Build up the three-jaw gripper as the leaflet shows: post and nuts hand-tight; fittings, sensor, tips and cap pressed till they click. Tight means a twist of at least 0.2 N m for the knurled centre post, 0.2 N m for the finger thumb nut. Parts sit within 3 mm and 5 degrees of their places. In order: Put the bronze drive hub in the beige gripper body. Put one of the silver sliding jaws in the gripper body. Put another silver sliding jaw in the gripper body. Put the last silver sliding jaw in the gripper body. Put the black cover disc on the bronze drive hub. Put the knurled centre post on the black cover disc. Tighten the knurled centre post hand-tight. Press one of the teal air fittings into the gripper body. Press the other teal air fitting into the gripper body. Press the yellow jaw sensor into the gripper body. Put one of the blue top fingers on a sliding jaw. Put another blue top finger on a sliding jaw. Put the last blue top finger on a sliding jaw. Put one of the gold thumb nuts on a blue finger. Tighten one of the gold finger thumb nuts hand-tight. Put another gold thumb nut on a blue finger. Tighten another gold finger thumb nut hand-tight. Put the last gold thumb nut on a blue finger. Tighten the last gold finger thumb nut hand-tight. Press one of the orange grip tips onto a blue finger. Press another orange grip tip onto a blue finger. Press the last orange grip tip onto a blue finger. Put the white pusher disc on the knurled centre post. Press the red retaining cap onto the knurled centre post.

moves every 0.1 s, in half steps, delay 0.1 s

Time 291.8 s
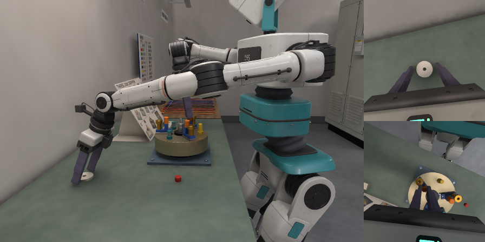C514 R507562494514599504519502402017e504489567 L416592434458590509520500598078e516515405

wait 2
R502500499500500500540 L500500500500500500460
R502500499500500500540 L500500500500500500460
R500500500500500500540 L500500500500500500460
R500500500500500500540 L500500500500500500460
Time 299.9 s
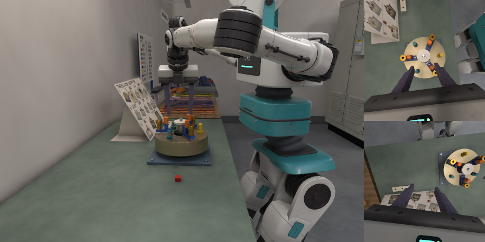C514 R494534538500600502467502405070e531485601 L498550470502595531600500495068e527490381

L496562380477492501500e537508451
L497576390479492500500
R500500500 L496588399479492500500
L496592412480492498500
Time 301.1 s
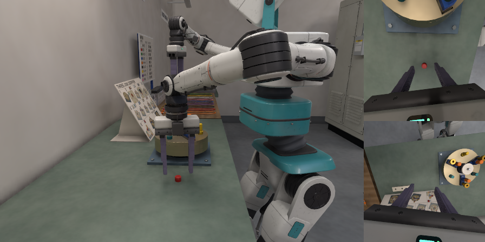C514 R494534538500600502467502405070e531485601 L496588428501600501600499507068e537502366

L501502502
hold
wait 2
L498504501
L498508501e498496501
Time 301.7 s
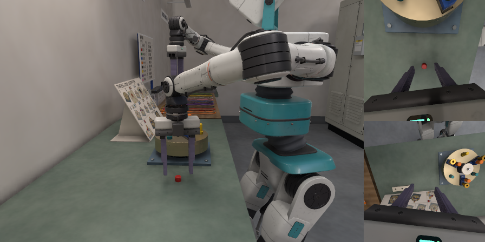C514 R494534538500600502467502405070e531485601 L496588428501600501600499506068e537502366

L500512500
L500510500
L500510500
L499510498
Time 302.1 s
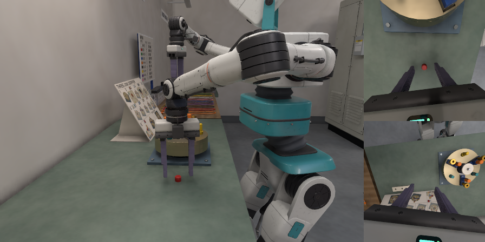C514 R494534538500600502467502405070e531485601 L496590428501600501600499506068e537502367

L499512498
L500510500
L500506500
hold
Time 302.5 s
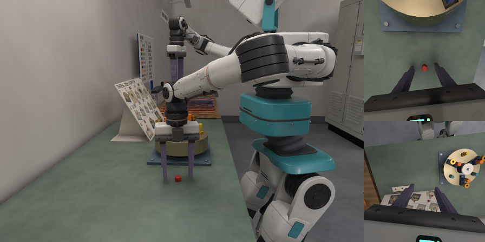C514 R494534538500600502467502405070e531485601 L495593428501600501600499506068e536503367

hold
hold
L500500500500500500460
L500500500500500500460
L500500500500500500460
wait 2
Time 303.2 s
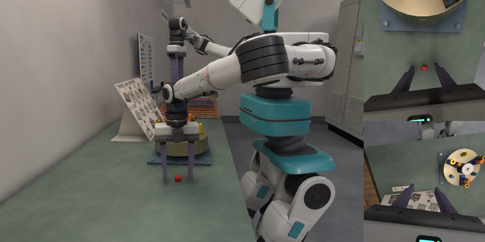C514 R494534538500600502467502405070e531485601 L495593428501600501600499506064e536503367

L500500500500500500460
L500500500500500500469
hold
L500492500
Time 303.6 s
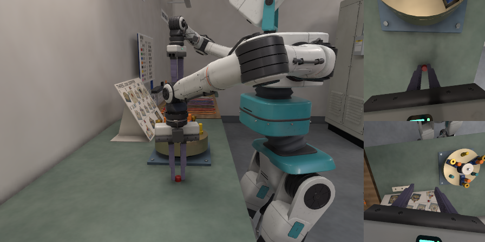C514 R494534538500600502467502405070e531485601 L495593428501600501600499506019e536503367

L500478500
L500456503500502500500
L502432509500504500500
L501412523500508500500
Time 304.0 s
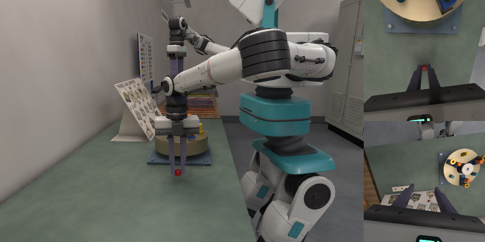C514 R494534538500600502467502405070e531485601 L495586428501600501600499505019e537501367

L502398543500510500500
L503400563499514498500e474448538
L504412583499518498500e463450555
L503428600500520500500e456456571
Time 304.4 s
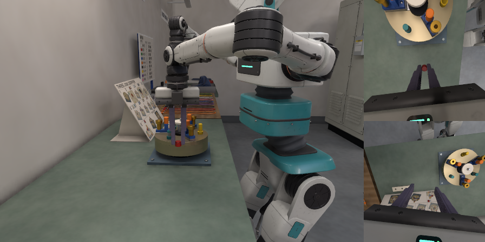C514 R494534538500600502467502405070e531485601 L496565439501600501600500496019e535492371

L503442610500520500500
L504456617500520500500
L505466621502522499500
L504476617503522500500
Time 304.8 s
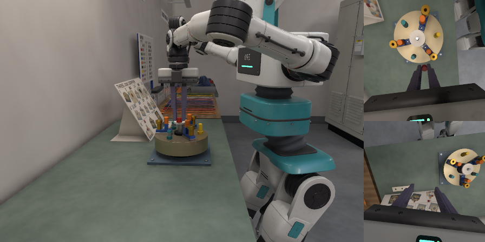C514 R494534538500600502467502405070e531485601 L498552467501600500598499479019e522483395

L504488601501522502500
L504500576501518502500
L503510547501512502500
L499514524503508500500
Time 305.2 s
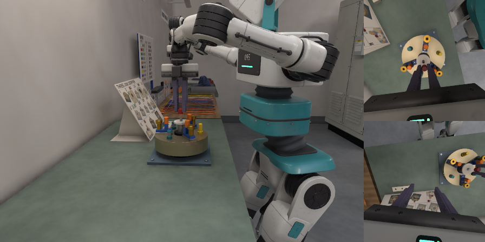C514 R494534538500600502467502405070e531485601 L499551483501600500594499467019e518482408

L498516507
L500516500
L502510499
L500506500
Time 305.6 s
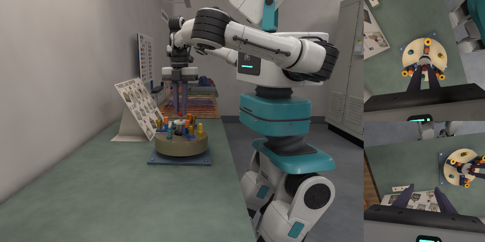C514 R494534538500600502467502405070e531485601 L499554485501600501593499464019e517484410

hold
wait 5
L502500499
L504502499
L503506500
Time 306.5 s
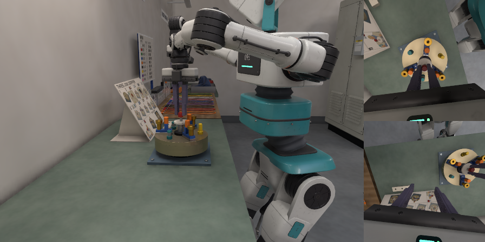C514 R494534538500600502467502405070e531485601 L499555485501600501593499464019e517485410

L500508500
L500508500
L500510500
L500510500
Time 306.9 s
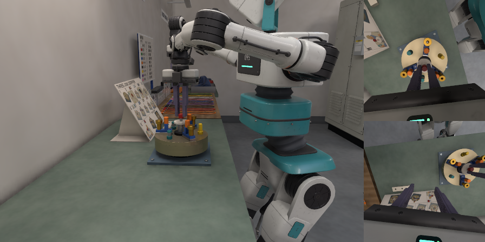C514 R494534538500600502467502405070e531485601 L500556485501600501593499464019e517485410

L500512500
L500510500
L500510500
L500510500
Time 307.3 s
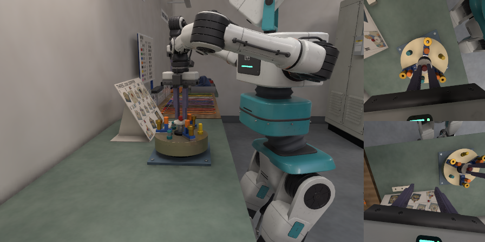C514 R494534538500600502467502405070e531485601 L500558485501600501593499464019e517486410

L500512500
L500516500
L500518500
L500500500
hold
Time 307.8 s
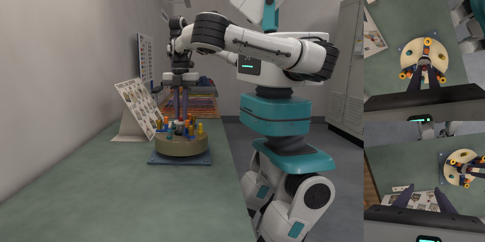C514 R495534538500600502467502405070e531485601 L500559485501600501593499465019e517487410

hold
hold
hold
hold
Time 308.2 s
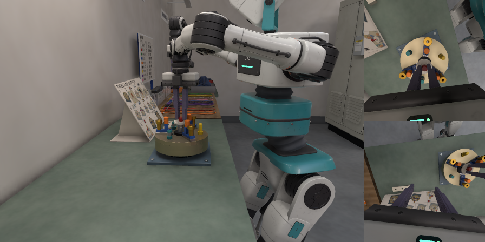C514 R494534538500600502467502405070e531485601 L500559485501600501593499464019e517487410

L500500500500500500540
L501500502500500500540
L501500502500500500540
L501500502500500500540
L501500502500500500540
L500500500500500500535
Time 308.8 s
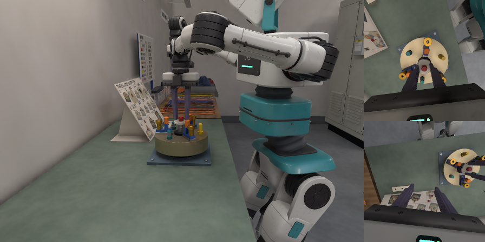C514 R494534538500600502467502405070e531485601 L500559485501600501594499465046e517487410

hold
hold
L499498498
L499486498
L500472497
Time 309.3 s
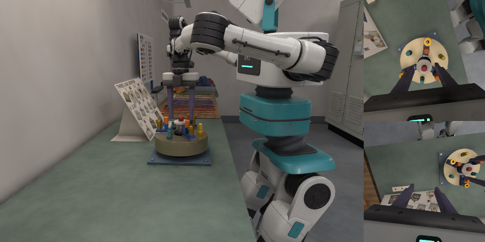C514 R494534538500600502467502405070e531485601 L500559485501600501594499465070e517487410

L504468483500494500500
L507468462500486500500
L513464432500480500500
L519462405500478500500
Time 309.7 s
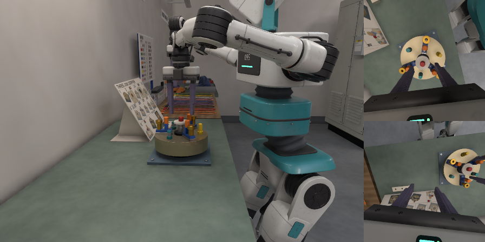C514 R494534538500600502467501405070e531485601 L500552481501600501595499469070e519483406

L522462387500476500500
L524464380499474498500
L525464377499474498500e568488398
L524466380499474498500
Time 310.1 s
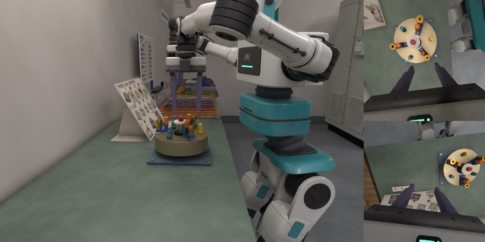C514 R494534538500600502467501405070e531485601 L505543455500600501599500489070e532480379

L524470386499474498500
L520476399499478498500
L515484425499482498500
L510492447499486498500
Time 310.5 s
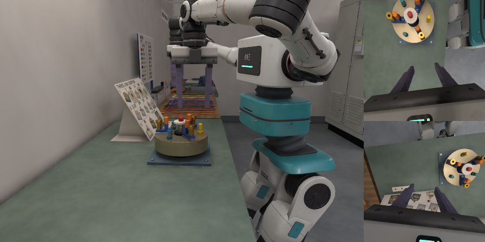C514 R494534538500600502467501405070e531485601 L509538434500600502600500506070e544481365

L507498465497490500500
L505500478497494500500
L502502487499494498500
L501504492
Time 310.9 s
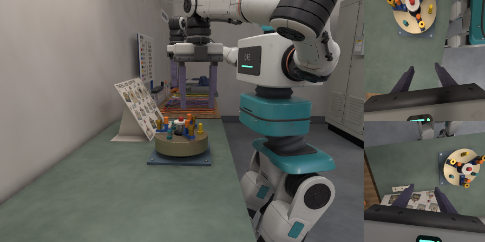C514 R494534538500600502467502405070e531485601 L510537425500600501599500514070e550482360

hold
hold
hold
hold
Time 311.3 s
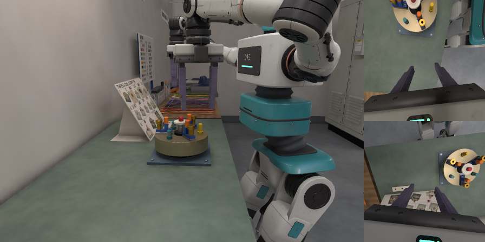C514 R494534538500600502467502405070e531485601 L510537424500600501599499515070e551483359

hold
hold
hold
hold
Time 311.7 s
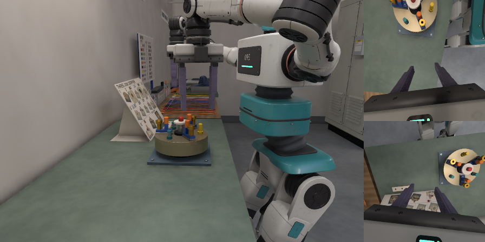C514 R494534538500600502467502405070e531485601 L510537424500600501599499515070e551483360

hold
hold
hold
hold
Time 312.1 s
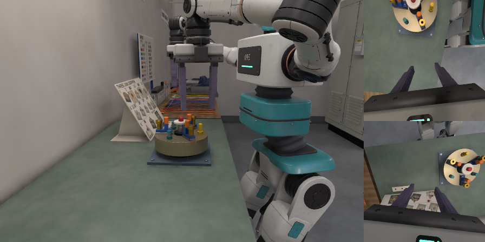C514 R494534538500600502467502405070e531485601 L510537424500600501599499515070e551483360

done
